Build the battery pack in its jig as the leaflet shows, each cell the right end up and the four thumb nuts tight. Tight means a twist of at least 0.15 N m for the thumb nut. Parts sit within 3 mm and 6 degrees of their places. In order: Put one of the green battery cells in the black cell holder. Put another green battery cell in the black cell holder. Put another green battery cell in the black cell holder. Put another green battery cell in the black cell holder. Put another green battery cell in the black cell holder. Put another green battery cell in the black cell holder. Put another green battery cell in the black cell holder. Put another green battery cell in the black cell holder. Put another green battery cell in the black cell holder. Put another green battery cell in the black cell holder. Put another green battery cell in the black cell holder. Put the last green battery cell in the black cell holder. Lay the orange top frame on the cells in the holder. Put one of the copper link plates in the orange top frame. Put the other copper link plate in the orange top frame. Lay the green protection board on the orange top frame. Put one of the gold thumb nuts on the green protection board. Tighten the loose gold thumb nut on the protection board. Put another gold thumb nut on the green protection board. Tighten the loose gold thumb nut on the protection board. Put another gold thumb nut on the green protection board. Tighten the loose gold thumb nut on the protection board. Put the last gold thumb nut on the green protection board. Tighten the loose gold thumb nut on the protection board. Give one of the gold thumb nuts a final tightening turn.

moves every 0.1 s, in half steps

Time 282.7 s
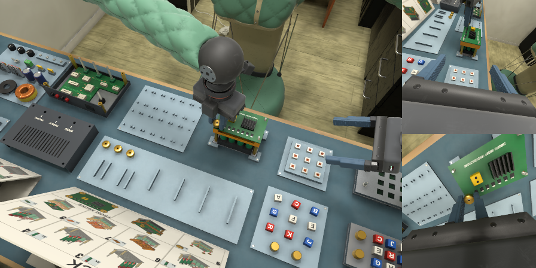C559 R506651353501600499575499433021e414583440 L569640334415540534537500593096e704629406

R497496503500614500500
R497496503500616500500e519476495
R497498503500616500500
R497498503501616502500
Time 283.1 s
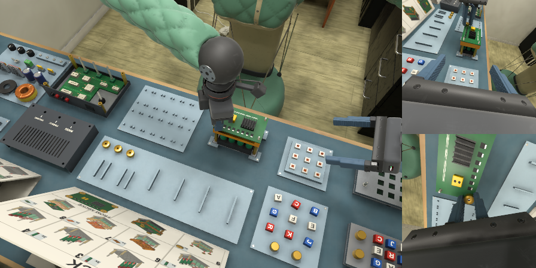C559 R506651354500600499502499400021e416577441 L569640334415540534537500593096e704629406

R497496503501616502500e526472495
R497496503500614500500
R497496503500616500500e526468497
R497496503502616499500
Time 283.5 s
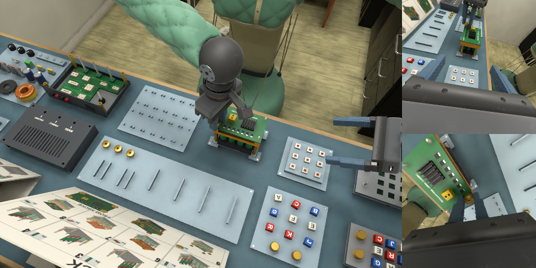C559 R506651354500600500428500431021e419569443 L569640334415540534537500593096e704629406

R499496503500616500500e532466494
R499496503500616500500
R499496503500616500500e535464497
R499496503500614500500
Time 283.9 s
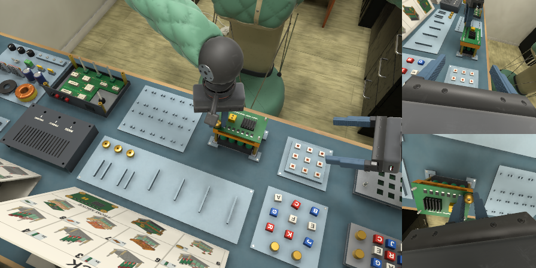C559 R507651354500600500400500508020e424560444 L569640334415540534537500593096e703629406

R499496503500614500500
R499496503500616500500e544462497
R499496503502616499500
R499496503503614501500
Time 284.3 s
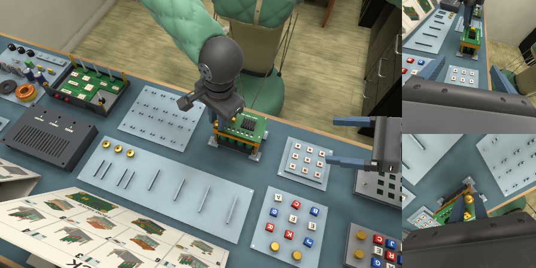C559 R507651354501600500438500578020e431550446 L569640334415540534537500593096e703629406

R499496503501616502500e556458496
R499494503501614502500
R500494504500614500500
R500494504500606500500
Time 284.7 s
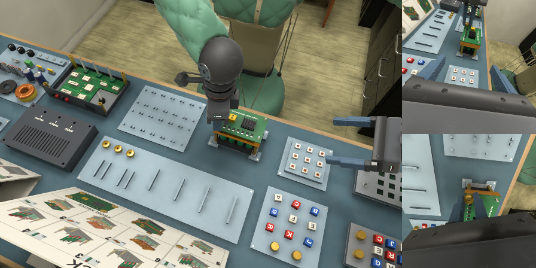C559 R507651353501600500516500599020e441540448 L569640334415540534537500593096e703629406

R500494504500570500500
hold
R499494503
hold
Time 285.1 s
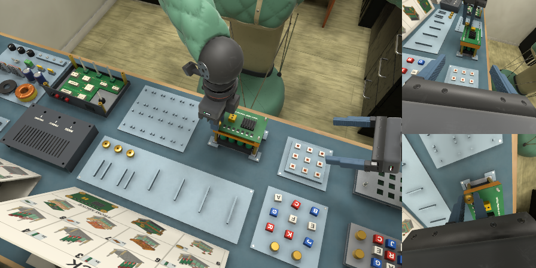C559 R507651353501600500545499589020e446536449 L569640334415540534537500593096e703629406

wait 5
R499494503500500500514
R499494503500500500507
hold
hold
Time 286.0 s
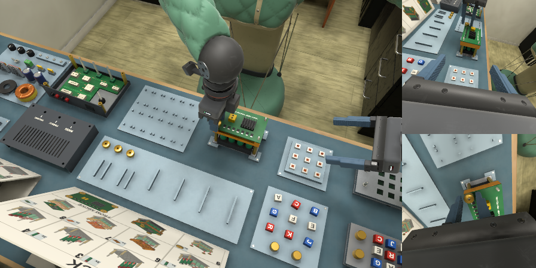C559 R507651353501600500545499589027e446536449 L569640334415540534537500593096e703629406

R499496503500476500500
R499498503500432500500
R499498503500398500500e459556477
R498498501498386501500
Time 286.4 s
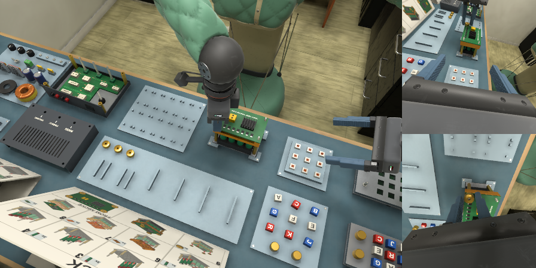C559 R507651354501600501495499600027e440541448 L569640334415540534537500593096e703629406

R499496503498386501500
R499496503500384500500
R499498503500386500500
R501500502500384500500e470562477
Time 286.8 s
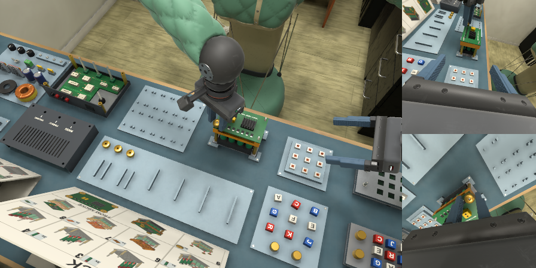C559 R507651354500600501423500564027e430552446 L569640334415540534537500593096e703629406

R499498503498384501500
R501496502498386501500
R499496503500386500500e477556479
R499498503500386500500
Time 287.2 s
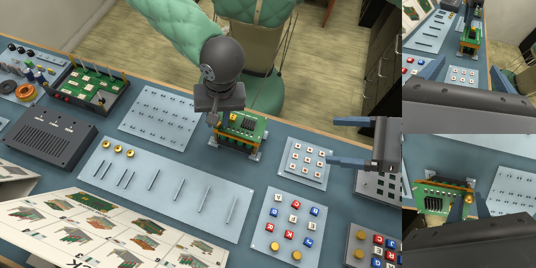C559 R507651354499600500401499485027e423562444 L569640334415540534537500593096e704629406

R500498504500386500500
R500498504500386500500e487552483
R499496503500384500500
R499498503500384500500
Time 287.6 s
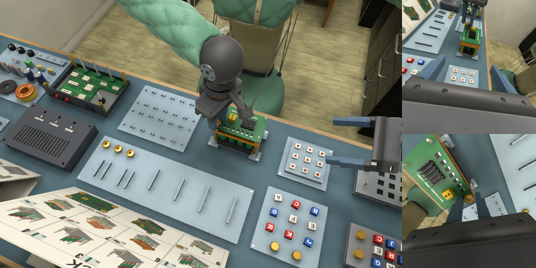C559 R506651354499600500444499417027e419570442 L569640334415540534537500593096e704629406

R501498502500384500500e494546483
R499498503499386498500
R499496503500386500500
R499498503500384500500e498542484
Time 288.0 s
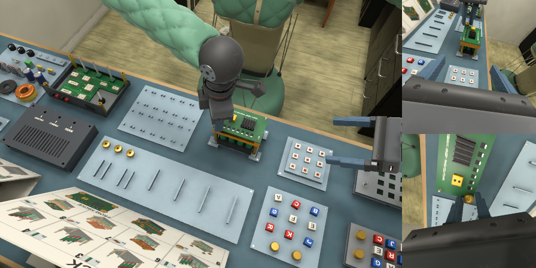C559 R506651353500600499523499403027e415578441 L569640334415540534537500593096e704629406

R501496502500386500500
R499496503500384500500
R499496503498386501500e500538487
R499498503500388500500
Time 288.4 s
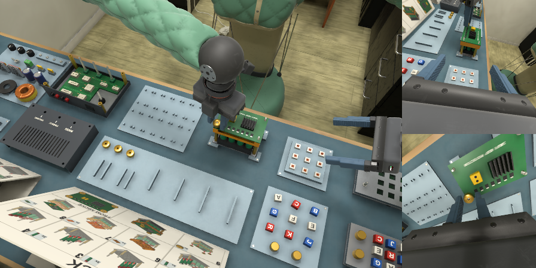C559 R506650353500600499587499451027e414585440 L569640334415540534537500593096e704629406

R499498503500384500500e503534486
R499500503500386500500
R499496503498382501500
R499498503500386500500e506530487
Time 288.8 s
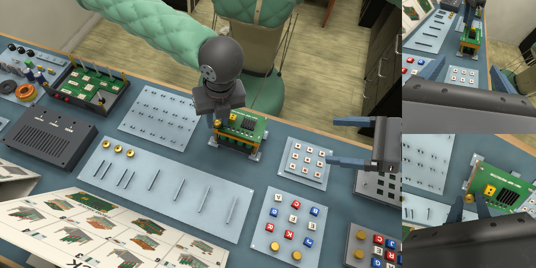C559 R507651353501600499595499531027e412590439 L569640334415540534537500593096e704629406

R501496502500410500500
R501496502500454500500
hold
hold
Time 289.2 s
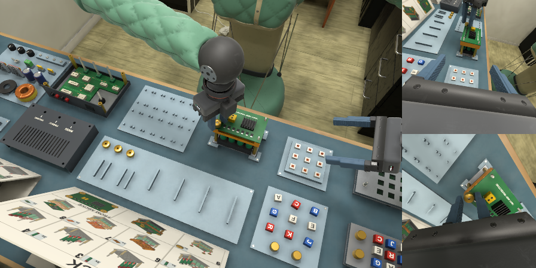C559 R507651353501600500581499559027e412592438 L569640334415540534537500593096e704629406

hold
hold
R499498503
R499500503
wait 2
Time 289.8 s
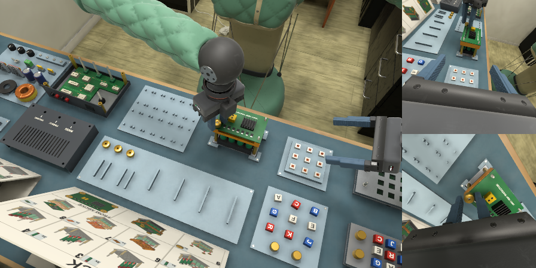C559 R507651353501600500581499558027e412592438 L569640334415540534537500593096e704629406

hold
R499496503500500500488
hold
hold
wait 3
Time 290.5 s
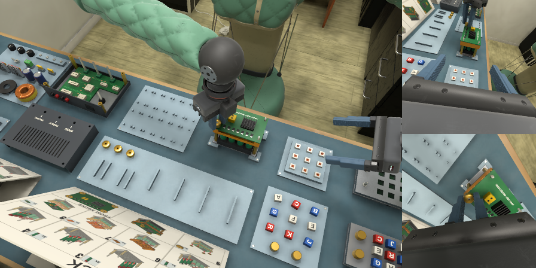C559 R507651353501600500581499558021e412592438 L569640334415540534537500593096e704629406

R499498503500524500500
R499498503500568500500
R499498503500602500500e511486496
R499498503500614500500
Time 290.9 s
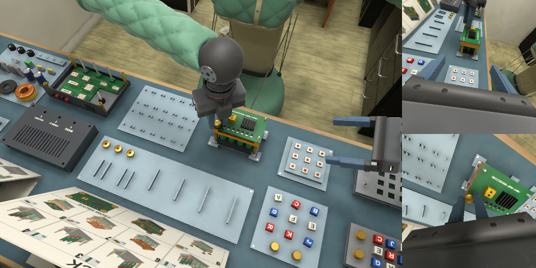C559 R507651353501600500598499521021e413590439 L569640334415540534537500593096e703629406

R499498503500616500500
R499498503500614500500e513482495
R500498504500612500500
R501498502500614500500
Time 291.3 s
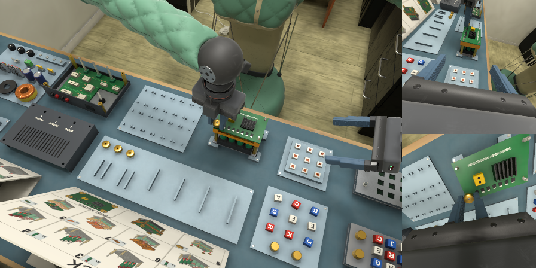C559 R506651353500600499582499442021e414585440 L569640334415540534537500593096e703629406

R501496502500616500500e518478496
R501496502500618500500
R499496503498616501500
R499496503500614500500e518476497
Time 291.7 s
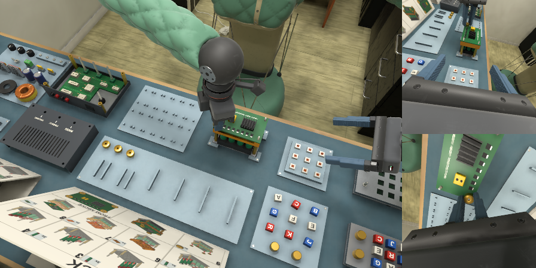C559 R506651354499600500511500401020e416579441 L569640334415540534537500593096e703629406

R499496503500614500500
R501496502500616500500
R501496502500590500500e519480495
R501496502498548501500
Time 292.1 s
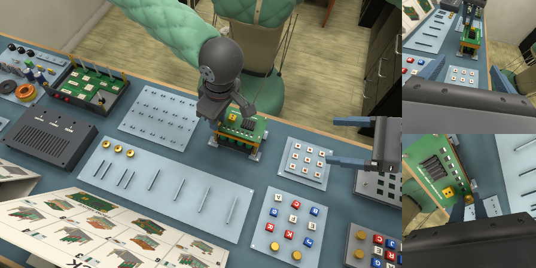C559 R506651354500600500440500420020e418572442 L569640334415540534537500593096e703629406

hold
hold
hold
R501496502499546498500
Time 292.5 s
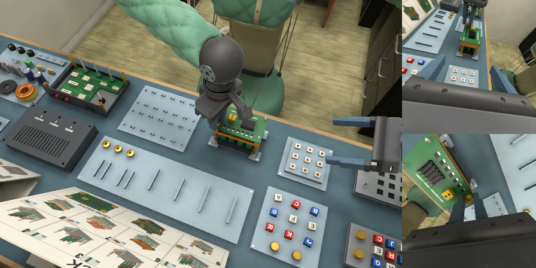C559 R506651354499600500435499424020e419570442 L569640334415540534537500593096e703629406

R501496502499592498500
R501496502500614500500e528470496
R501494502500614500500
R501494502500614500500
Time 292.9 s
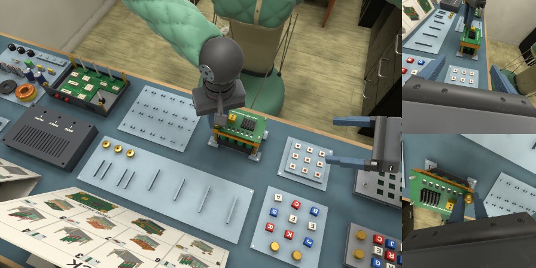C559 R507651354500600500401500487020e422564443 L569640334415540534537500593096e704629406

R498494501500614500500e535466496
R499494503500614500500
R501494502500618500500
R501494502500616500500e546460498
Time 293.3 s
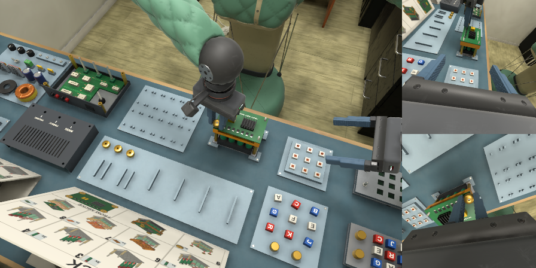C559 R507651354501600501423500564020e428554445 L569640334415540534537500593096e704629406

R501494502500614500500
R501494502500618500500
R501494502500616500500
R501494502500614500500
